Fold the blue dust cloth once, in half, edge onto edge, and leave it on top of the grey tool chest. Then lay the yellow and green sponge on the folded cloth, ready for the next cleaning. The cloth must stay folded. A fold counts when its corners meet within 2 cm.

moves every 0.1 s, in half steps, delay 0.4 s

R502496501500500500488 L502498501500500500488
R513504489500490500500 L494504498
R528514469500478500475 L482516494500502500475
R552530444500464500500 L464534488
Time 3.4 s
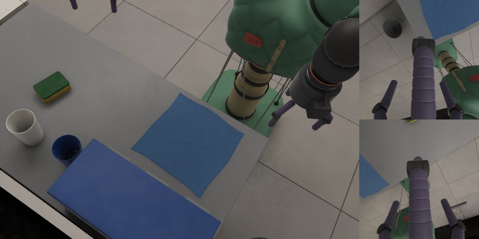C562 R457646414500600500416500554102e515560474 L576650335500600500416500554102e638556388

R568542421500456500470 L450550483500504500476
R580554408500454500500 L443562480
R585560401499454502485 L440570481499502502483
R587564402500454500500 L441574482499502502500
R587568402499452502483 L445576484499504502483
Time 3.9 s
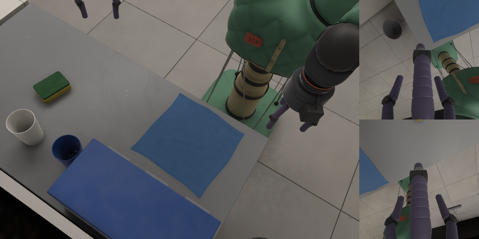C562 R461649408500600500410500543074e515560472 L572653334500600500416500554075e635558386

R584572403500452500500 L449580485
R584578406498452499490 L452582484499504502490
R579584409498452499500 L458586486
R576590414497452500500 L462588487
R571600421497452500500 L469590492500502500500
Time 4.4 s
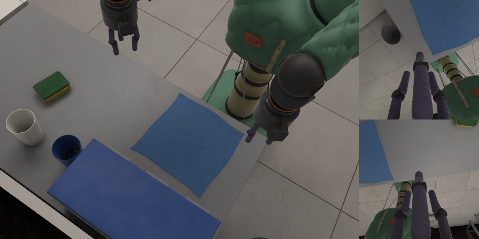C562 R477662389500600501401500513041e516564460 L560668330500600500417500556041e624567379

R565608429499454502500 L475592494500504500500
R553608442500456500500 L481588496
R541604458500462500500 L488580496
R525588473497472500500 L494564498499502502500
R515570486497482500500 L497548500
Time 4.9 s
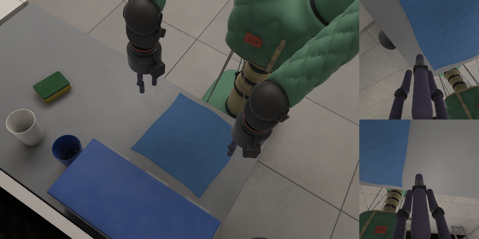C562 R491680372500600500402500480035e518574444 L552685327500600500418500557035e614579374

R508546496 L500530503
R506526499 L500516503
hold
hold
hold
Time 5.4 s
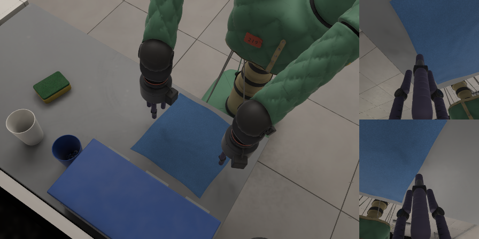C562 R497699364500600500409500460035e518587432 L550700326500600500419500559035e609590370

hold
hold
hold
R500494503 L503494502
R502492504
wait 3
R502500501 L502500501
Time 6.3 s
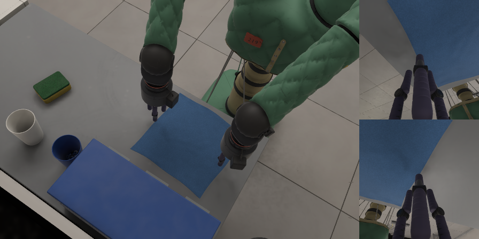C562 R498701364500600500409500459035e518587432 L550701326500600500419500559035e609590370

R504518498 L502516501
R505538496 L504536501
R506550495 L504548501
R505550496 L503548500498498499500
R504538498 L503538500
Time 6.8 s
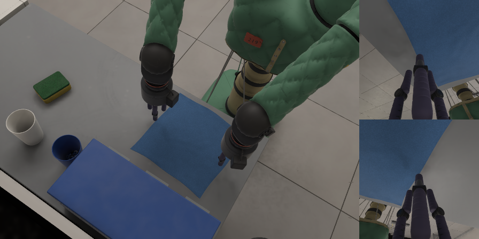C562 R498701364500600500409500459035e518587432 L550701326500600500419500559035e609590370

R502528501500502500500 L503528502
R502516501 L502516501
R502506501500500500492 L500508503500500500491
R504504501
R506504499500500500490 L499502504500500500483
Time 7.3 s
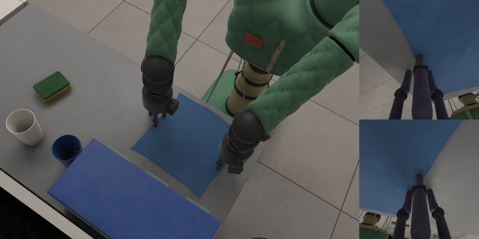C562 R498710363500600500409500459035e517593429 L550710326500600500419500558035e607596368

L496502505
R508504499 L495502506500502500476
R508504499502500501490 L497502508
R508504499502500501490 L498502506500500500490
R508504499502500501491 L498502506
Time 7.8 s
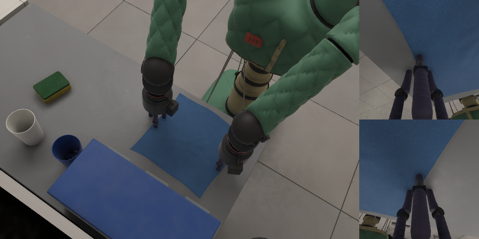C562 R498711363500600500408500460031e517594429 L550711326500600500419500558029e607597368

R507504500500500500492 L496502505
R506504502500500500495
L499502504
hold
hold
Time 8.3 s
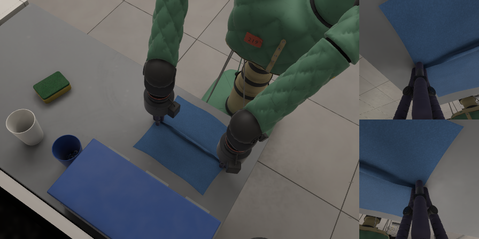C562 R499711362500600500408500460007e518595428 L549711327500600500419500558004e606597368

R503492502500500500490 L500490503
R503478502 L500478503
R503458500 L500458500
R500436497 L500436497
R496420492 L496420495
R491410488 L493410490
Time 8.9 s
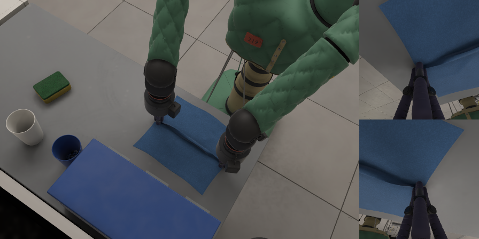C562 R500711362500600500408500460004e518595428 L548711327500600500419500558004e606597368

R487406483 L486406485
R485404479 L485404479
R484410478 L484410478
R484420478 L484420478
R487434481 L484434481
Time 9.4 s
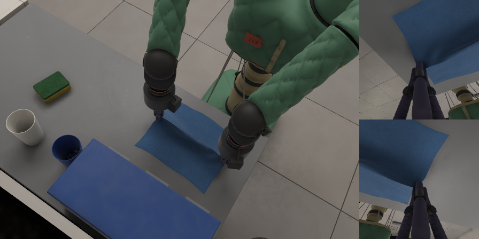C562 R499700361500600500408499460004e519588430 L548700326500600499419500558004e607591370

R489446484 L487446483
R493464490 L493464490
hold
hold
hold
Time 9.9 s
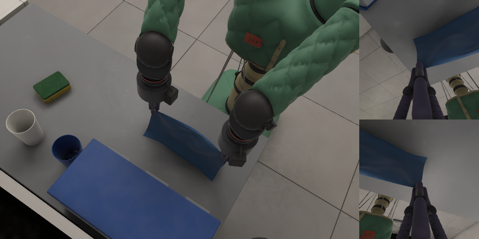C562 R496684356500600500408500460004e521583431 L544684322500600500419500558004e607586372

hold
hold
hold
hold
hold
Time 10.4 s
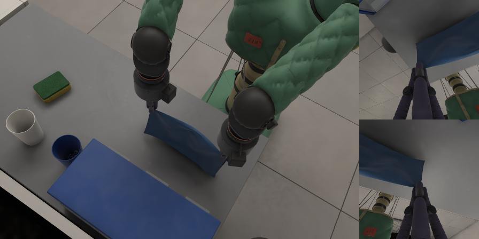C562 R495680355500600500408500460004e521583431 L543680320500600500419500558004e607586372

hold
hold
hold
hold
R512504514 L511504516
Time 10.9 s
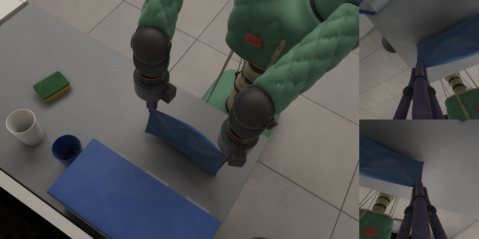C562 R495680355500600500408500460004e521583431 L543680320500600500419500558004e607586372

R523512529 L523512529
R534526545 L534526545
R540538554 L541538555
R543550559 L543550559
R543558559 L543558559
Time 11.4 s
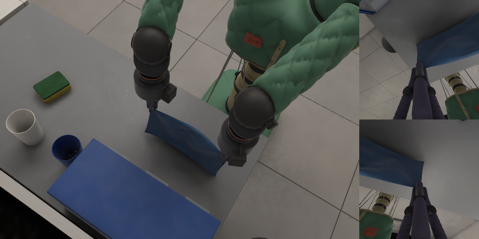C562 R495680355500600500408500460004e521582431 L544680321500600500419500558004e607586373

R542560558 L542562558
R542560558 L542562558
R542562558 L542562558
R542560558 L542560558
R543560559 L543560559
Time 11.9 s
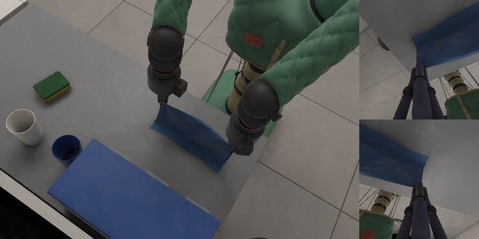C562 R503689366500600500408500460004e522579436 L551689331500600500419500558004e612581374

R543556559 L543556559
R543548559 L543548559
R541538555 L541538555
R536526549 L536526549
R530518540 L530518540
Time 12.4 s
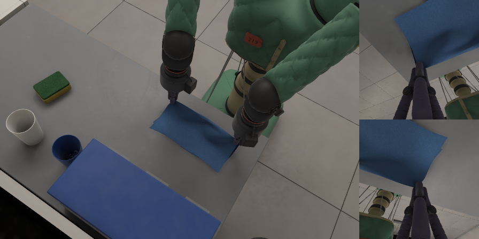C562 R511702377500600500408500460004e521579439 L559702342500600500419500558004e615581375

R520508527 L520508527
hold
hold
L502498504
hold
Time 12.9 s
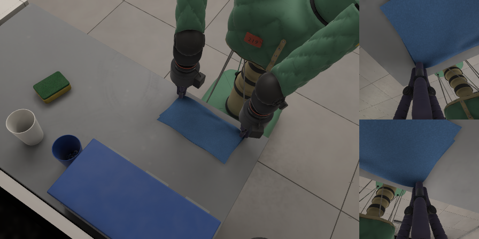C562 R518709387500600500408500460004e522579441 L566709352500600500419500558004e617581376

hold
R502498501500500500522 L502498501500500500522
hold
hold
hold
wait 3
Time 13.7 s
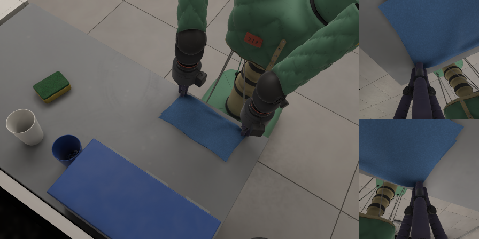C562 R518710387500600500408500460004e522579441 L567709353500600500419500558004e618581376

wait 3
R502500504500500500497
R501502506500500500488
R501504506
R501502506
hold
hold
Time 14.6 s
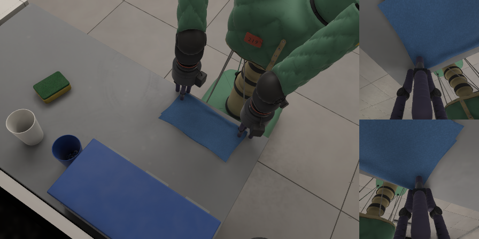C562 R518710387500600500408500460026e522579441 L567709353500600500419500558026e618581376

hold
R502498501500500500493
hold
hold
hold
hold
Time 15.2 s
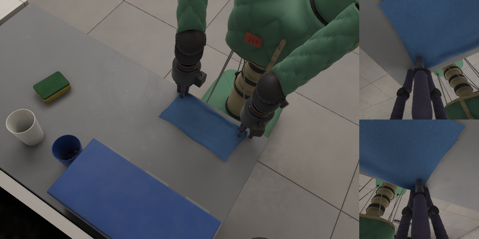C562 R518710388500600500408500460014e522580441 L567709353500600500419500558026e618581376

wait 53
R500498503495500504500
R502498504486500512500
R502496507477500518500
R507494508471500523500
R508494509468498523500
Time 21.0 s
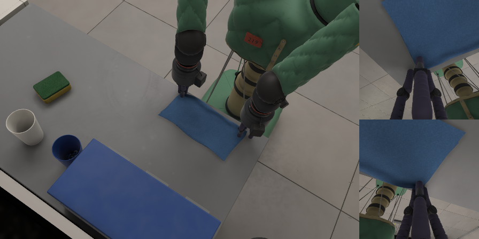C562 R518711388500600500408500460006e522580441 L567709353500600500419500558026e618581376

R510494507466498522500 L500496503
R508494506466498522500
R508494506466500522500
R508496506471500519500
hold
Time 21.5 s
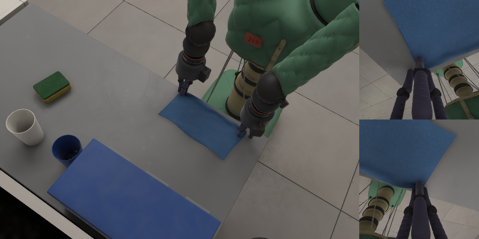C562 R519710389487598484410482461006e525578447 L567709353500600500419500558026e618581376

R505498504
hold
R502498501499500502500
hold
hold
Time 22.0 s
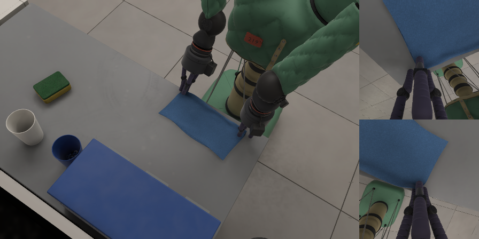C562 R520710390476591467413464466006e535583460 L567709353500600500419500558026e617581376

hold
hold
R500492503500500500510e492494491
R500488503500500500520e492488494
Re494490495
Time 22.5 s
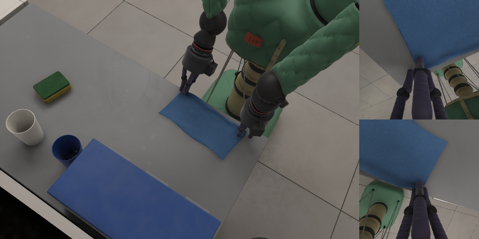C562 R520710390475591466413463466006e536583462 L567709353500600500419500558026e617581376

R502492501
hold
hold
hold
hold
hold
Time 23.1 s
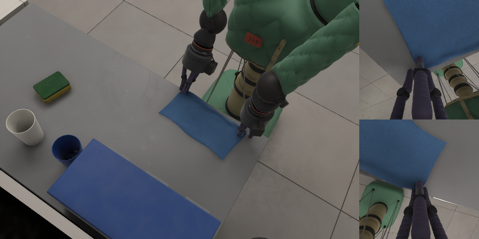C562 R520709390475591466413463466016e535582461 L567709353500600500419500558026e617581376

R502480507 L503478500
R503460512 L506458499
R494436515503498500500 L511432496
R477422515506494499500 L520414490
R443418510509492502500 L530402480
R410422504510490500514 L543400469
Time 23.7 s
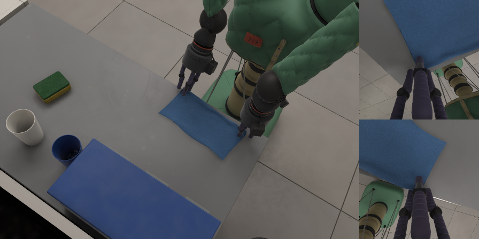C562 R520708390475591466413463466026e535582461 L567708353500600500419500558026e618580376

R385434497512490501500 L556404462
R370448494513488499528 L565410456
R363462494512488501500 L564424457
R359472493512488501540 L561440461
R356478493512488501532 L550458470
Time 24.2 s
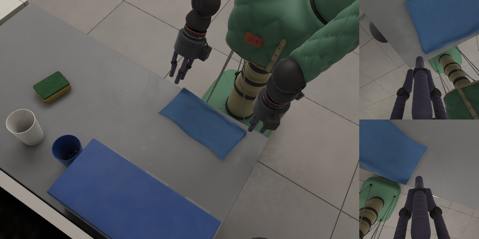C562 R511694392476592469415465461026e531570465 L572692349500600499419500558026e625570380

R354482492512488501529 L538470476
R356488493512488501500 L525482486
R356492493512488501520 L513488492
R355496495510488503500
R355500495509488502513
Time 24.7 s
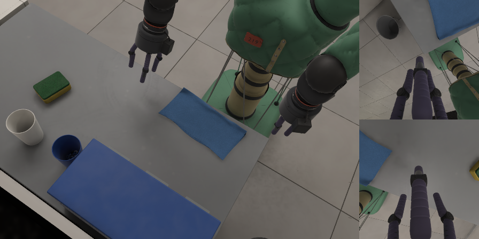C562 R484687390479594474418468452071e518565463 L583679341500600500419500558026e637563383

R356504496509488502500
R356508496512488501500
R356514496512488501500
R361518497510490503500
R375522497510490503500
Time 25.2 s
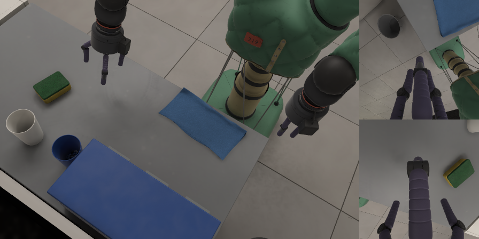C562 R452687389481596480423473442102e505576458 L585678340500600500419500558026e639562383

R393522501508490503500
R418520500506494502500
R440518501503496502500
R466512500
hold
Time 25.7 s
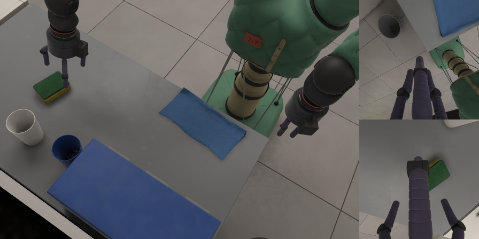C562 R428691388482597486427477435102e497591453 L585678340500600500419500558026e639562383

hold
hold
hold
hold
hold
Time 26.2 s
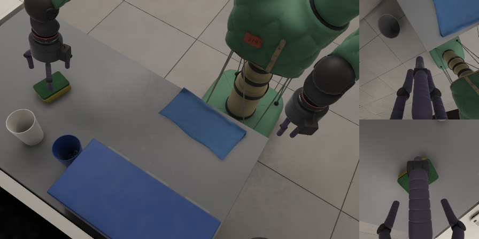C562 R417694388482598487429478433102e493605449 L585678340500600500419500558026e639562383

hold
L503498500
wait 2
R504520505
R504544508
R503562510
R502562507
R502550504
R503538502
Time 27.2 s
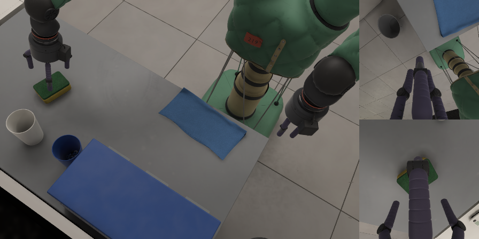C562 R417695388481597487429478433102e493605449 L585678339500600500419500558026e639562383

R503522502
hold
hold
R503498502500500500460
R503496500500500500460
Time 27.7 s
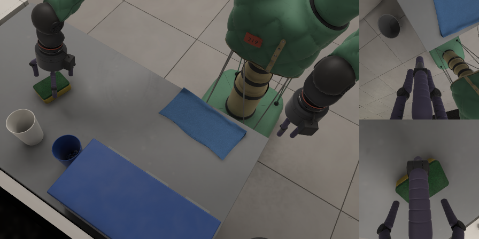C562 R417706389482597488429478433102e491612448 L585678339500600500419500558026e639562383

R503496500500500500460
hold
R503496502500500500466
hold
R503496502
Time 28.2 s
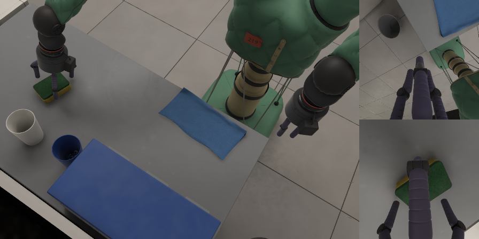C562 R417708389481597488429478433102e491613448 L585678339500600500419500558026e639562383

hold
R504498501500500500496
hold
R504496501
R502484501
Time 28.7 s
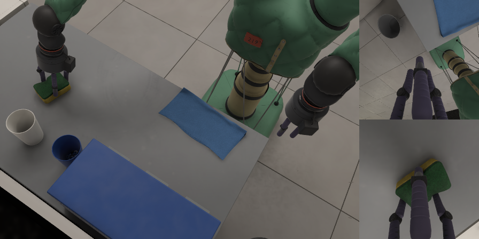C562 R417708389482597488429478433063e491613448 L585678339500600500419500558026e639562383

R502470501
R502444501
R502422501
R503418502
R504428501
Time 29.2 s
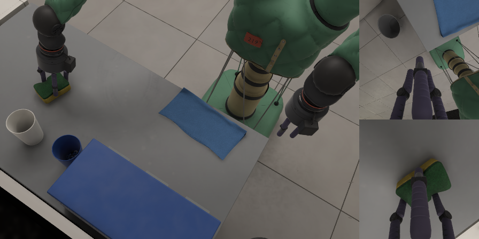C562 R418708389482598488429478433061e491613448 L585678339500600500419500558026e639562383

R504454501
R503474500
hold
hold
R503494502
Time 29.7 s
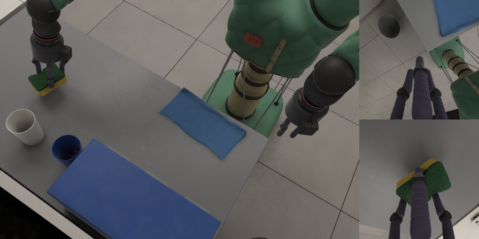C562 R417696389481597487429478433061e492605449 L585678339500600500419500558026e639562383

hold
R509494502500504500500
R535490493500516500500
R568484485500528500500
R602478476500540503500
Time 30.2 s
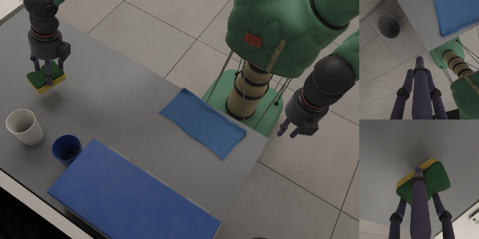C562 R417693389482598488429478433061e493604449 L585678339500600500419500558026e639562383

R627474469500544503500
R642474466500546500500
R649476466500546500500
R651478467500548500500
R651480467500548500500
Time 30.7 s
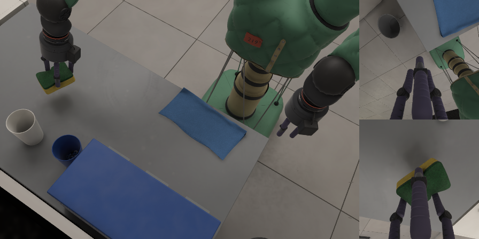C562 R427691386479597491420478445061e496597449 L585678339500600500419500558026e639562383

R649484466500548500500
R649486466500548500500
R649490466500548500500
R649492466498548499500
R651496467500548497500
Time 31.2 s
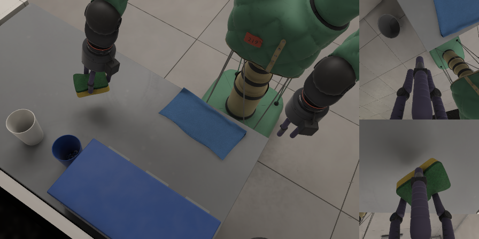C562 R456687379477597497407477472061e507583446 L585678339500600500419500558026e639562383

R649498466498548499500
R649504466500548500500
R649508466500548500500
R649516466501548498500
R648524468500548500500
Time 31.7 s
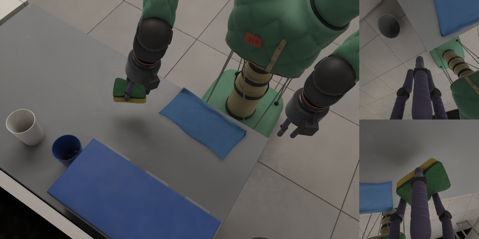C562 R485686372477597504403477504061e518577440 L585678339500600500419500558026e639562383

R645536468500546500500
R639548470498546499500
R619558473498546499500e549544437
R597564480498546499500e538548441
R567564487498534499500
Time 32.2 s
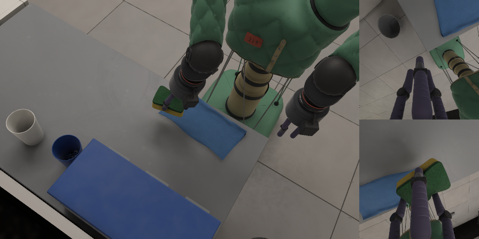C562 R514689365480597512409477535061e530578430 L585678339500600500419500558026e639562383

R545560493
R525548496498510499500
R514536501
R506520502
R502510501
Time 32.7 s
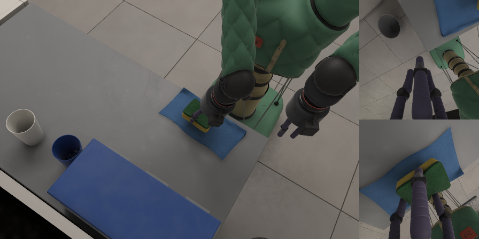C562 R534701360484597517423477559061e540585418 L585678339500600500419500558026e639562383

hold
hold
hold
R500498503500500500531
hold
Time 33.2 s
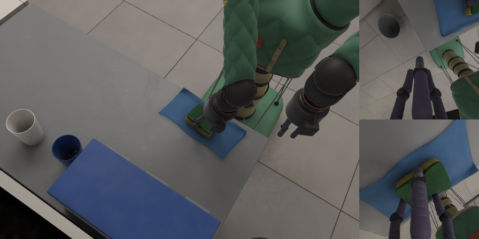C562 R537707359485597517424477561061e541590415 L585678339500600500419500558026e639562383

hold
hold
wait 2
R499494502
R499476504
R498454506
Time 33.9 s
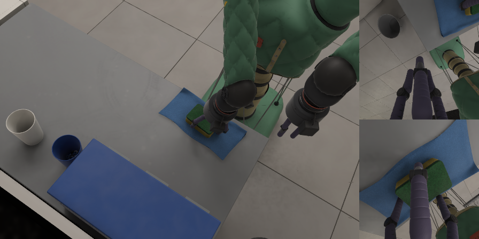C562 R537708359485597517424477561089e541590415 L585678339500600500419500558026e639562383

R496422512
R493398522
R490384537
R486382549
R483388564
